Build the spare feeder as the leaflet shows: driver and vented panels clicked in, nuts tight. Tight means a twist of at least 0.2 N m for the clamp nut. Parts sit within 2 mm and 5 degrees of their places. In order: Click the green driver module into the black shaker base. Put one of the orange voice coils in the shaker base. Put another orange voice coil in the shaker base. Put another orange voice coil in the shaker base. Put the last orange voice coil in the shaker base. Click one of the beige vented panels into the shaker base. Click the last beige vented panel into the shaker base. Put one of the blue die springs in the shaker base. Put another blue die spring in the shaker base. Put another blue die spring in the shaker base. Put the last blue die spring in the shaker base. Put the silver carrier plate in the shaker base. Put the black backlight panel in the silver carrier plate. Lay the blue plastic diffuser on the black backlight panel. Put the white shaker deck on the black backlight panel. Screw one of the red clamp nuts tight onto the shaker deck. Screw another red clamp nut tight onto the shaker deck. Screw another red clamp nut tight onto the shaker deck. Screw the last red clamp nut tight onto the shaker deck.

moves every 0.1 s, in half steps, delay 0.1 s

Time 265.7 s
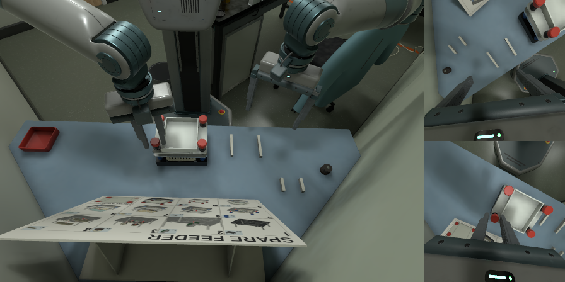C556 R464618329499600500593500538033e392523365 L544614350500600500412500548128e615554396

R499498502498358499500
R499498502498358499500
R499498502500358500500e490530493
R496498502500356500500
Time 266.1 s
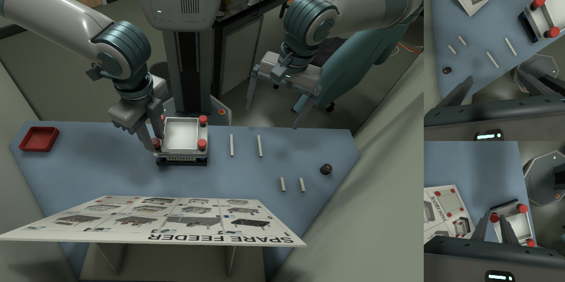C556 R464618329500600500537500593033e389528364 L544614350500600500412500548128e615554396

R499500502500356500500
R499500502500358500500
R499500502500358500500e496524495
R499498502500358500500
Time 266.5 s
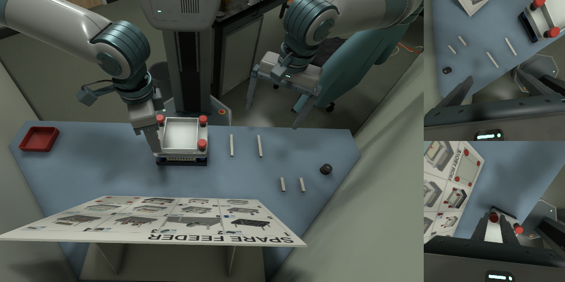C556 R464618329500600500459500591033e388533363 L544614350500600500412500548128e615553396

R498498503500358500500
R499498502500358500500
R498498503500358500500
R499498502500358500500e501522496
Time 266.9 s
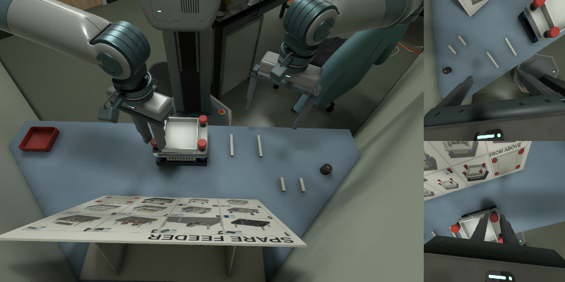C556 R464618329500600500406500534033e387536363 L544614350500600500412500548128e615553396

R499500502500358500500
R499498502500356500500
R499498502500364500467
R498500503500404500500
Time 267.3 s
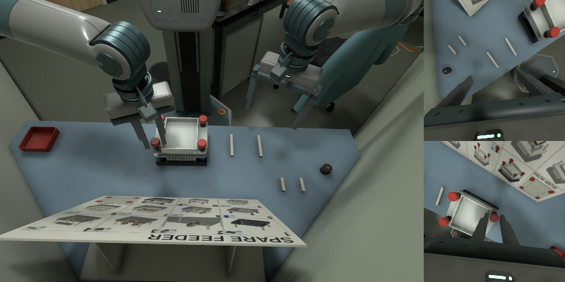C556 R464618329500600500410500456033e386540362 L544614350500600500412500548128e615553396

R498498503500456500500
R498498503500528500500e504492501
R498498503500586500500
R499498502500624500500
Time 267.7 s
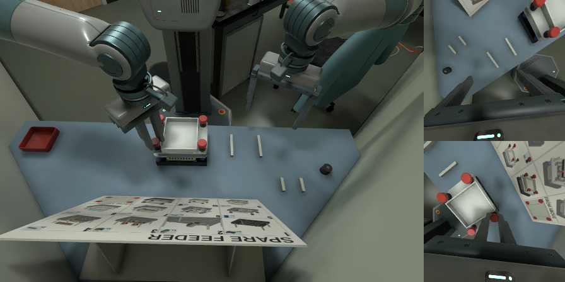C556 R464618329500600500431500428024e386541362 L544614350500600500412500548128e615553396

R499498502500640500500
R499498502500646500500
R498498503500648500500e509480501
R498498503500648500500
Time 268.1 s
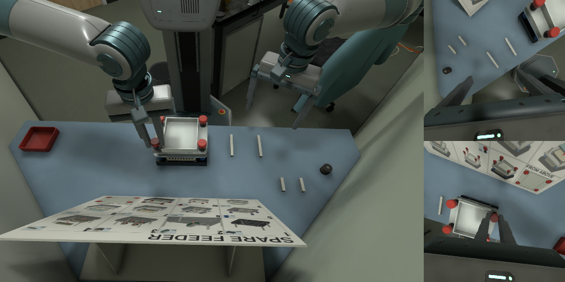C556 R464618329500600500400500493024e387539362 L544614350500600500412500548128e615554396

R496498502500648500500
R496498502500648500500
R496498502500648500500e513478502
R498498503500648500500
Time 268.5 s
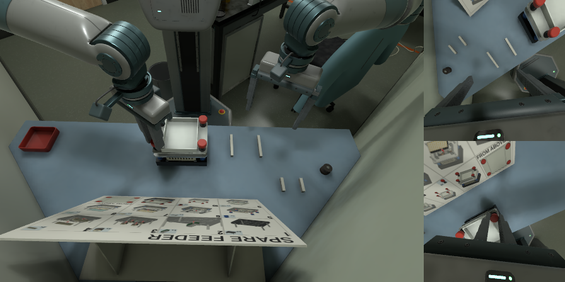C556 R464618329500600500427500569024e387535363 L544614350500600500412500548128e615553396

R498498503500648500500
R498498503500650500500e515474503
R498498503502650501500
R498498503502648501500
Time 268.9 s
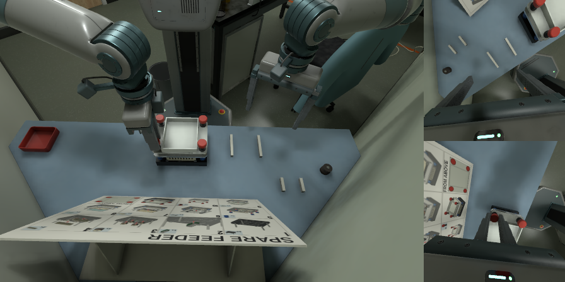C556 R464618329500600500502500600024e388531364 L544614350500600500412500548128e615553396

R498498503500648500500e518470505
R498498503500648500500
R498498503500648500500
R498498503500648500500e522470507
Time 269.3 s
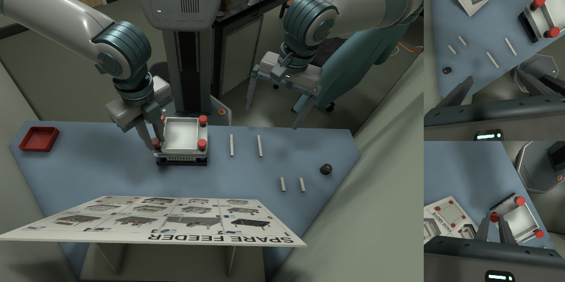C556 R464618329500600499576500565024e391525365 L544614350500600500412500548128e615553396

R498498503500648500500
R498498503501648498500
R498498503501648498500e528464509
R498498503500648500500
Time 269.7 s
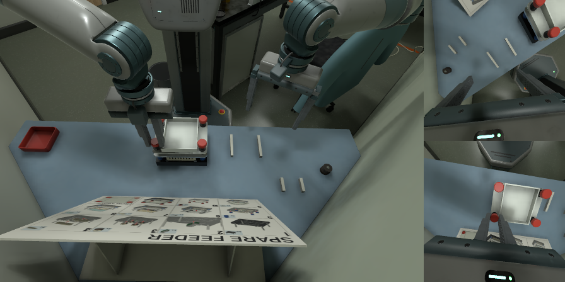C556 R464618329500600500599500488024e394520366 L544614350500600500412500548128e615554396

R498498503500648500500
R498498503500650500500
R498498503500648500500
R498498503500648500500
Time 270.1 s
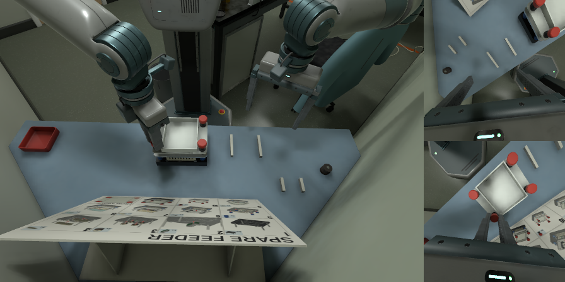C556 R464618329500600500558500418024e398513368 L544614350500600500412500548128e615553396

R498498503500640500500
R498498503500602500500
R498498503500558500500
hold
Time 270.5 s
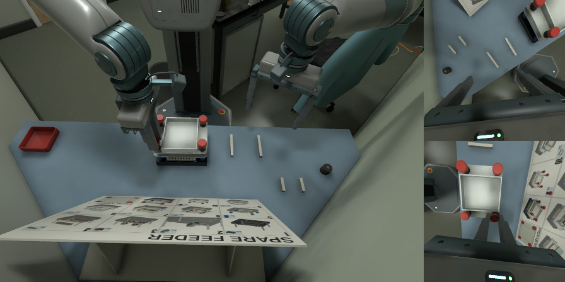C556 R464618329500600500485500401024e404506371 L544614350500600500412500548128e615553396

hold
hold
hold
R498498503500492500510
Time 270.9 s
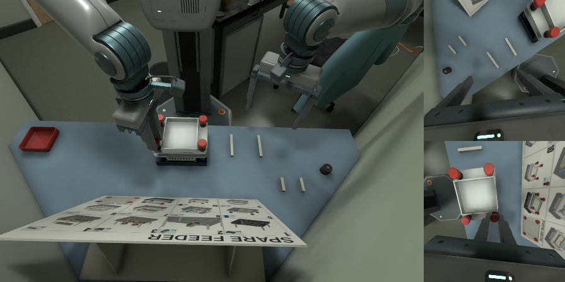C556 R464618329500600500475500403024e405506372 L544614350500600500412500548128e615553396

R498498503500478500509
R498498503500440500500
R499498502500402500500
R497498501500372500500
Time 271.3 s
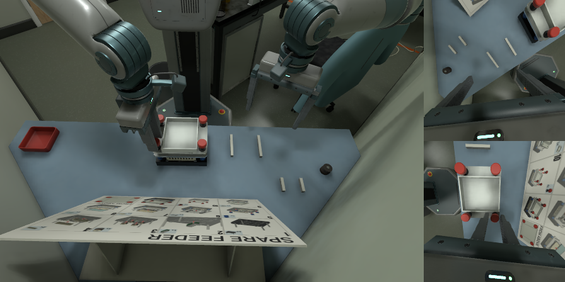C556 R464618329500600500493500400033e404507371 L544614350500600500412500548128e615553396

R498498499500360500500
R497498501500356500500
R499498502498354499500e474542485
R499498502498354499500
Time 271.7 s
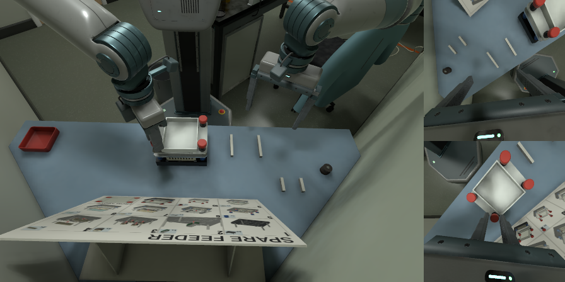C556 R464618329500600501565501424033e398514368 L544614350500600500412500548128e615553396

R499498502498354499500
R499498502500354500500
R497498501500354500500
R496498502500352500500
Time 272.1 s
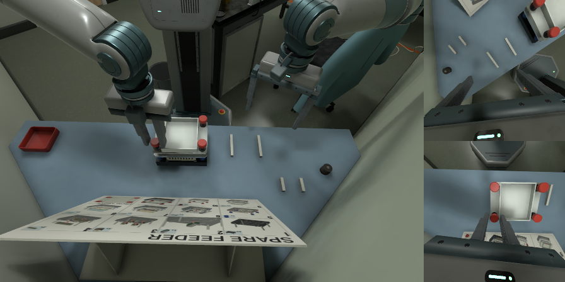C556 R464618329500600500600500496033e394520366 L544614350500600500412500548128e615554396

R496498502500352500500e485536490
R498500503500354500500
R499498502500354500500
R499500502500354500500
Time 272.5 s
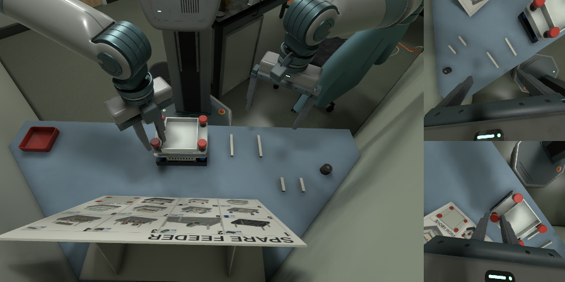C556 R464618329499600500570500571033e391525365 L544614350500600500412500548128e615553396

R499498502501354498500e490532493
R499498502501354498500
R499498502501354498500
R498498503500354500500
